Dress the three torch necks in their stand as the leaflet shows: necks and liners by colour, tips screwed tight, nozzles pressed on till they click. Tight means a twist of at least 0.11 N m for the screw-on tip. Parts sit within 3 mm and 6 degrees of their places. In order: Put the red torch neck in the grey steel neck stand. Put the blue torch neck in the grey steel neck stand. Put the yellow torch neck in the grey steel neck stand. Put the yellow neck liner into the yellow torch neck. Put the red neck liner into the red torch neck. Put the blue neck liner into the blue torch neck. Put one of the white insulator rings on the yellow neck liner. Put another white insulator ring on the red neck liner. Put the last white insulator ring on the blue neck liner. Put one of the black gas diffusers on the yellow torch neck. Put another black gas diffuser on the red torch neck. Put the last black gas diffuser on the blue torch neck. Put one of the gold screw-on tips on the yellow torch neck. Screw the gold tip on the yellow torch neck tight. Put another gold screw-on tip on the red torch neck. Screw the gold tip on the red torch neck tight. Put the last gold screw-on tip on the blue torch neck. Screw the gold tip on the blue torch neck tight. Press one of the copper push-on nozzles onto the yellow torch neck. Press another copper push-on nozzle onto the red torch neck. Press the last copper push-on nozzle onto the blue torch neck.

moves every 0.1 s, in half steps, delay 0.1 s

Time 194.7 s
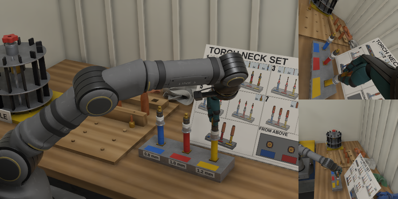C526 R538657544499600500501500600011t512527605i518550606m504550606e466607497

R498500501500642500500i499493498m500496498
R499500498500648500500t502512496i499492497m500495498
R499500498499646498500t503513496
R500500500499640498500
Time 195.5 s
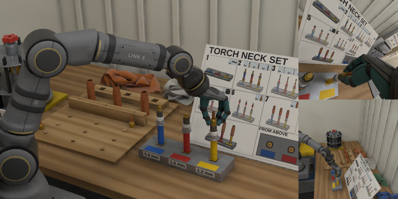C526 R537657544498600501599502512010t512527605i518549605m504550605e442591509

R505498503497648497500
R506498500496652495500
R504498501495654497500
R502498501495654497500
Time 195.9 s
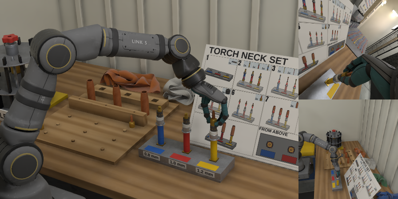C526 R538657544499600502579502439010t512527605i518549605m504550605e447597521

R501498502496644499500
R499498502496628499500
R497500505496596501500
R497500503496560501500
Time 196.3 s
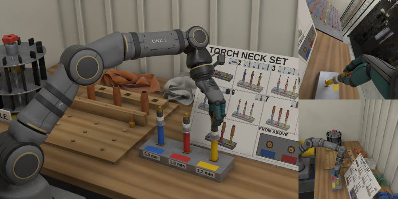C526 R539657544501600501521501402010t512527605i518549606m504550605e461613532

hold
hold
hold
R498498501
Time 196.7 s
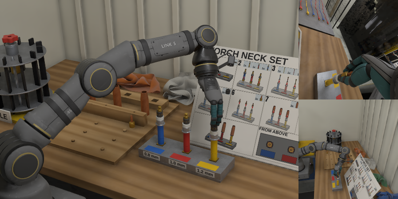C526 R538657544501600500508500400010t513527605i518549606m504550605e464618533

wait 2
R500498500500496500500t502510497i500494498m500497498
R500498500500488500500t501503499i500498499m500499499
R500498500500456500500t500499500i500501500m500501500e460438482
R498498501500418500500t500499500m500501500
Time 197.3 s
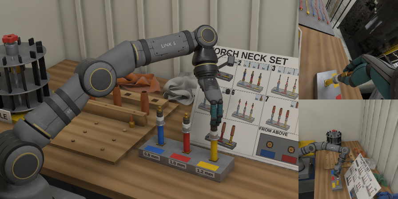C526 R538657544500600500511500401012t513526605i518550606m504550605e463616533

R498498501500384500500t500498500i500502500m500502500
R496500501500362500500t500498500i500502500m500503500
R496500501500350500500t500495500i500507500m500506500
R494500502500346500500i500506500
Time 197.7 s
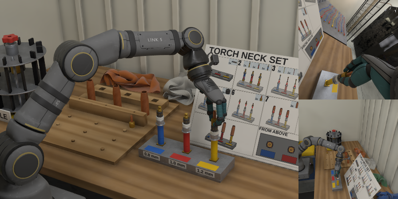C526 R539657544500600500555500417016t513524605i518552606m504552605e453603527

R494498502502348499500t500498500
R496498501502354499500
R498498499502360499500
R501498498501366498500
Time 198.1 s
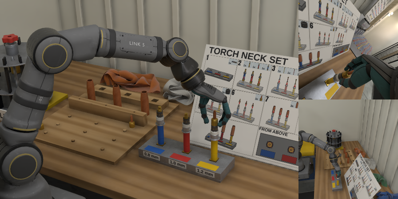C526 R537657544498600500600502490024t513521605i518558606m504557605e442592512

R503496497501368498500
R505496496503364497500
R506496498503356497500
R506494498506348498500e594554436
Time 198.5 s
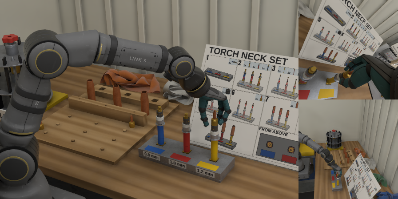C526 R537657544498600498582503557024t513521605i518558606m504558605e447593503

R504494501508344498500
R504494499508342500500
R503494497506350500500
R503498495504388501500
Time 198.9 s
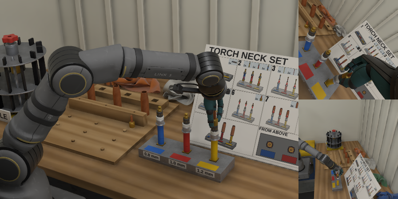C526 R538657544500600499516501599024t513521605i518558606m504558605e464605497

hold
hold
hold
hold
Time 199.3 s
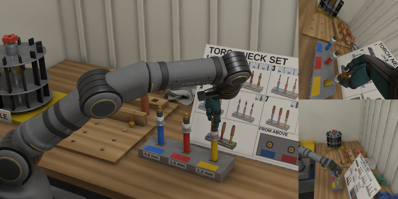C526 R538657544500600500478500598024t513521605i518558606m504558605e471613499

hold
Rt500505500i500496500m500497500
R500500500t500507500i500494500m500495500
Ri500494500m500495500
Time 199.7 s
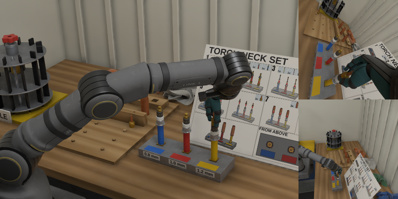C526 R538657544500600500478500597018t513524605i518555606m504555605e471613499

Rt500506500i500493500m500495500
Ri500493500m500495500
Rt500501499i500499499m500494499
Rt500505498i499496498m500499499
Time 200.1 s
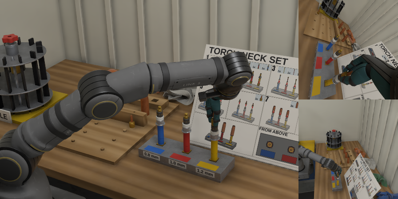C526 R538657543500600500478500597012t513526606i518550606m504550606e471613499

Rt501511497i499494498m500499499
Rt501514496i499492498m500499499
Rt501511497i500493498
R500500500500504500500m500497499
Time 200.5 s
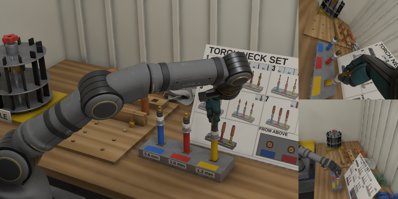C526 R538657543500600500478500597011t513528605i518551606m503551605e471613499

R501500502500526500500
R501500502500556500500
R501498502500592500500
R498500501500622500500
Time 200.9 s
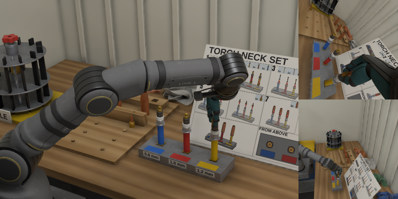C526 R538657544500600500499500600010t512528605i519550606m503551606e466607497

R498500501500640500500t502511497i499493498
R498500499500648500500t502512496i499492497m500496498
R499500498500646500500t502513496
R499500498499640498500
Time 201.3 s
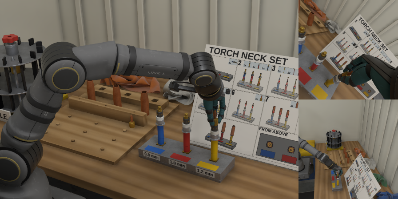C526 R538657544499600499559501580010t512528605i519550606m503551605e453597499

R501500502499636498500
R501498504499632498500t503512496
R503498503499636496500
R505498503499640496500
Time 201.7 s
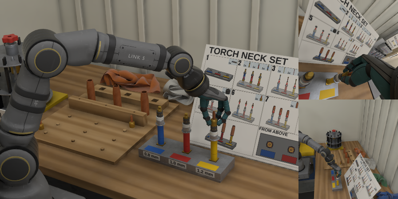C526 R537657544497600501599502513009t512528604i519549605m503551605e442591509

R505498503496648495500
R506498500496652495500
R504498501495654495500
R504498501495654497500
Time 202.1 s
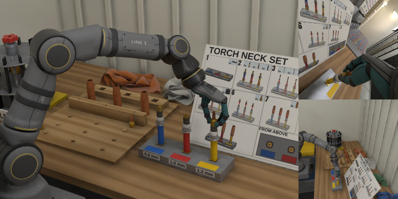C526 R538657544499600502580502440009t512528604i519549605m503551605e447597521

R501498502496646499500
R499498502496630499500
R497500505496600501500
R495500504496562501500
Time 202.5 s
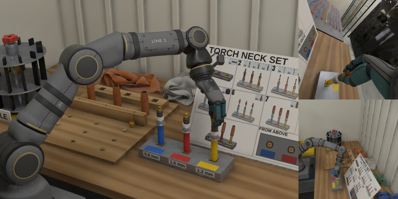C526 R539657544501600501522501402010t512528604i519549605m503551605e460612532

R496500501498532501500
hold
hold
hold
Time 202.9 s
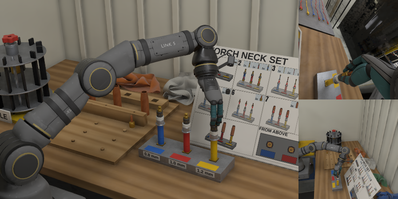C526 R538657544501600500508500400009t512528604i519549605m503551605e464618533

hold
R498498501500496500500t501507498i499496499m501497499
R500498500500488500500t500501500i500499500m500499500
R500498500500456500500t500499500i500501500m500501500e460440482
R500500500500418500500t500499500i500501500m500502500
